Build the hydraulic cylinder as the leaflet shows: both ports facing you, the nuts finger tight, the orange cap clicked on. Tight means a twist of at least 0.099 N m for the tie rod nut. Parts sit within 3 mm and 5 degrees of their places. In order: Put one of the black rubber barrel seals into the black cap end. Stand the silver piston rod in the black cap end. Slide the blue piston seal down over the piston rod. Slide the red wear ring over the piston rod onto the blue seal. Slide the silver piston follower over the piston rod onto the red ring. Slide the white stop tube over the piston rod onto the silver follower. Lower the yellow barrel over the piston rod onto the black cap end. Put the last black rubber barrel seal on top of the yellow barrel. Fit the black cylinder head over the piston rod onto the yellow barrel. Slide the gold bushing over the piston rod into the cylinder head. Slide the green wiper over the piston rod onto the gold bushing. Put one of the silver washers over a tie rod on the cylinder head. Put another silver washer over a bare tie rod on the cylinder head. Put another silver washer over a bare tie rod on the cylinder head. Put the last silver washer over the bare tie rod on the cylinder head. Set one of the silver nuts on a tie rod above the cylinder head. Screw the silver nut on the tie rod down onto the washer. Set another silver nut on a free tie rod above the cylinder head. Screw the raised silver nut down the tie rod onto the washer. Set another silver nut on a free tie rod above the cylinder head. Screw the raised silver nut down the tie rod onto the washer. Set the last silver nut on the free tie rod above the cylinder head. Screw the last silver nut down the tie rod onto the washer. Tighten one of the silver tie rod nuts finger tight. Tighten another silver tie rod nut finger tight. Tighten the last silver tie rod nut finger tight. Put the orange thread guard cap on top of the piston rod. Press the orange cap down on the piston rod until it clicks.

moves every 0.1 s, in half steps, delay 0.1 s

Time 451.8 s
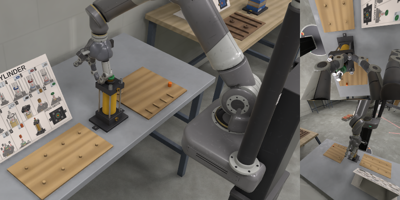C538 R472720564501600500433501575008t500482676i530620661m500514678r470622659e536596513

Ri500493505r500492506
R499500502502502501500t500515494i500495503r500492506
R499500502502518501500i500496503r500492505
R500500500500534500500i500493504r500492505
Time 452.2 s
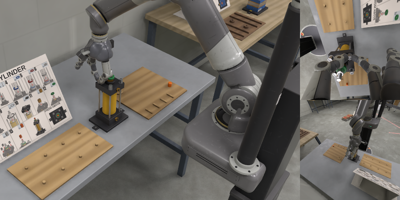C538 R472721564501600501435500576007t500483676i530610668m500513678r470612666e536596513

R500500500499540502500r500492505
R500500500499540502500i500496502r500492505
R500500500500538500500i500495502r500492504
R499500502500534500500i500495503r500491504
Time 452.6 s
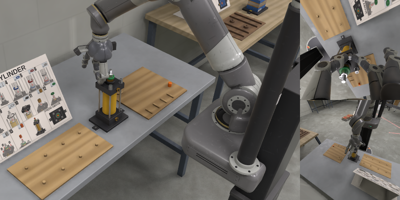C538 R472721565501600500461500592007t500483676i530604672m500514678r470602672e535597511

R499500502500520500500i500494503
Rt500511495m500484493r500497502
Rt500504499i500501499m500494498r500502499
Rt500499500i500504498m500501500r500504498
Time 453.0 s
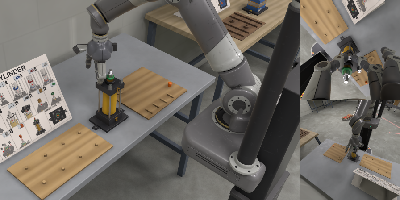C538 R472721565501600500473500596007t500483676i530598675m500514678r470596676e535597510

R500500500t500498500m500502500
R500500500t500497500i500502499m500503500
Rt500497500m500504500
Rt500497500
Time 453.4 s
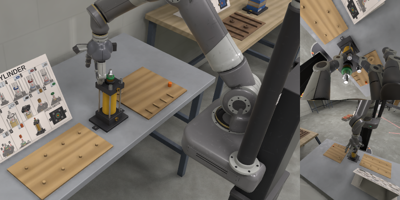C538 R472720565501600500473500596013t500480676i530602673m500516678r470599674e535597510

Ri500505497r500506497
Ri500514491m500502500r500513493
Ri500516489r500515491
Ri500515489r500514490
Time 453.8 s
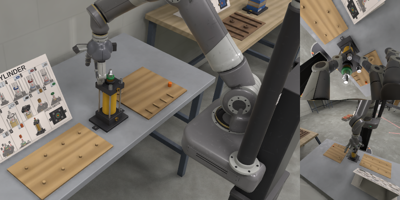C538 R472721565501600500473500596019t500477676i530610668m500520678r470608669e535597510

Ri500510492r500512491
Ri500507495r500509493
Rr500506496
Rr500503497
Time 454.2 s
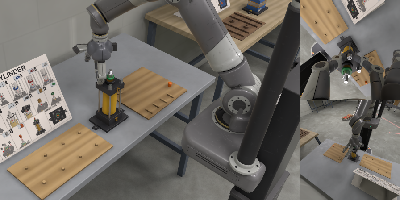C538 R472721565501600500473500596019t500477676i530624658m500520678r470622659e535597510

hold
hold
R500500500500484500500
R500500500500470500500t500505500i500500499m500496500r500501500
R502498501500478500500t500506500m500495500
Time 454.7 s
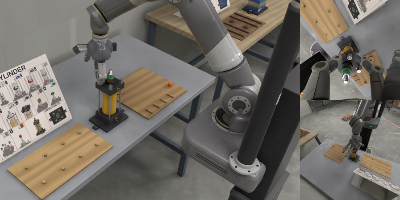C538 R472721565501600500468500595019t500477676i530624657m500520678r470624657e535597511

Rt500506500i500501499m500495500
R500500500m500495500
Rt500501499m500495500
Rt500505498i500499501m500495498
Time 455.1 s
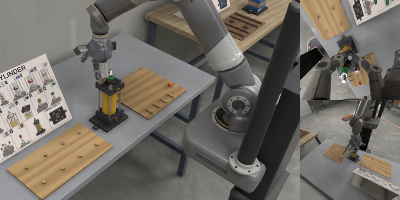C538 R472720565501600500459500591010t500482677i530625656m500515679r470625657e535597511

Rt500511496i500494505m500488495r500496503
Rt500516494i500493506m500481491r500492506
Rt500516493i500492506m500480490r500493506
Rt500516493i500492506m500479490r500492506
R500500503500502500500i500492506r500492506
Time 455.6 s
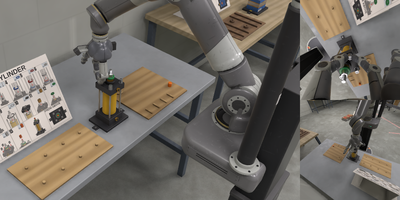C538 R472721564501600500459500591007t500483676i530618662m500514678r470618662e535597511

R500500503500518500500i500492505r500492506
R502500501500534500500i500492505r500492505e489502486
R502500501500540500500i500492505r500492505
R502500501500540500500i500492505r500493504
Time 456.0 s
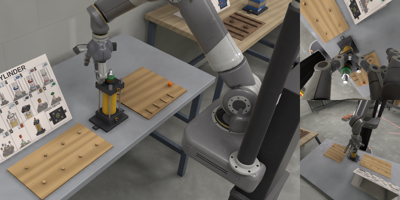C538 R472721565501600500471500596007t500483676i530608669m500514678r470609669e534597510

R502498501500538500500i500492504r500493504
R502498501500534500500i500492504
R502500501500520500500
Rt500512495m500484493
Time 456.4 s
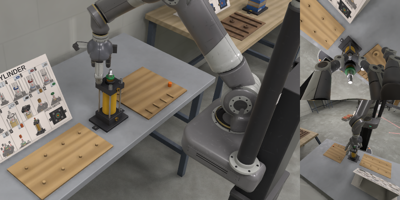C538 R472721565501600500499500600007t500483676i530599674m500514678r470600674e533597507

Rt500504499i500501499m500494498r500501500
Rt500499500i500503498m500501500r500502499
Rt500498500m500502500r500501499
R499500502t500497500m500503500
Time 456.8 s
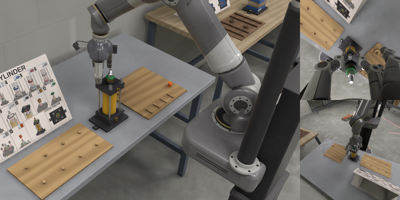C538 R472721565501600500502500600010t500482677i530597675m500515678r470601674e533597507

Rt500496500m500504500
Rt500497499i500511494r500512493
Ri500515492r500516490
Ri500519488r500516489
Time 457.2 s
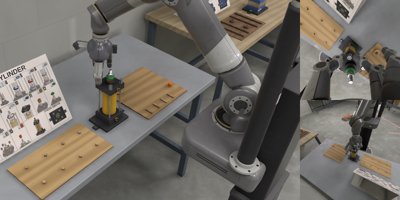C538 R472721565501600500502500600017t500478676i530601673m500519678r470604672e532597507

Ri500515489m500501500r500512491
Ri500510492r500509493
hold
Ri500503498r500502498
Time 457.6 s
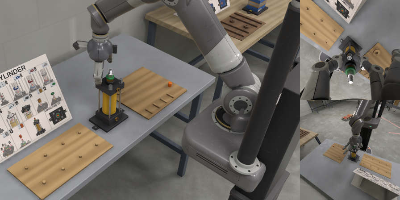C538 R472721565501600500502500600019t500477676i530622660m500520678r470622659e532597507

Rr500502498
hold
Rr500503497
Ri500501498
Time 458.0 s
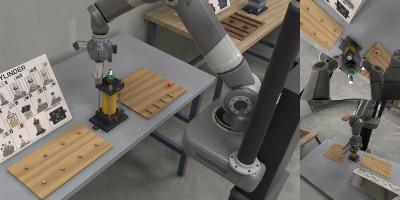C538 R472721565501600500502500600020t500477676i530623658m500520678r470622659e532597507

R500500500500496500500r500504497
R500500500500474500500i500503497r500504496
R500498500500454500500i500503497r500502498
R500498500500466500500i500503497
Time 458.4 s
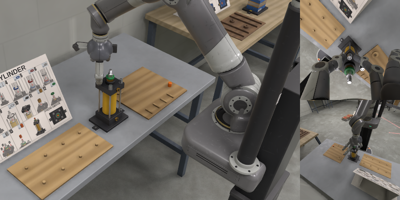C538 R472721565501600500488500599020t500477676i530621660m500520678r470625657e533597508

Ri500503497
Ri500503497
Rt500504500i500505495m500495500
hold
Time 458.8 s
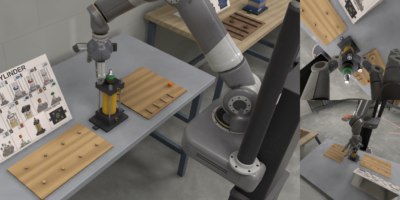C538 R472720565501600500478500598019t500477676i530619662m500520678r470625657e534597509

Rt500505500m500494500
Rt500505500m500494500
Rt500499500m500494500
Rt500502499m500495498
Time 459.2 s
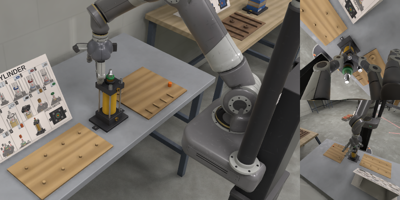C538 R472720565501600500479500598010t500481676i530619662m500514679r470625657e534597509

Rt500508497i500503498m500488494r500495505
Rt500514494i500499501m500481490r500493506
Rt500515494i500494504m500479490r500493506
Ri500491507r500492506
R500498500500502500500i500492506r500492506
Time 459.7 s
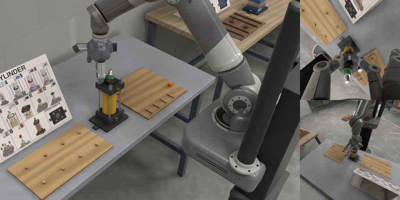C538 R472721565501600500479500598007t500482675i530618663m500513678r470619662e534597509

R500500500500516500500i500492505r500492506
R500500500500534500500i500495503r500492505
R501498498500540500500i500496503r500492505
R501500498500540500500i500494503
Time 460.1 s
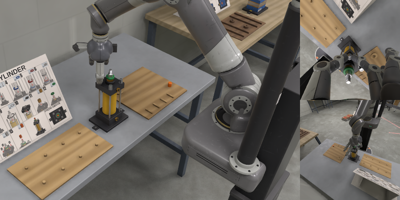C538 R472721565501600500492500600007t500482675i530607670m500513678r470609669e533597508

R500500500500538500500i500496502r500494503
R500500500500534500500i500501499
R500500500500522500500m500478490r500496502
R503500500t500511496i500506497m500483493r500498501
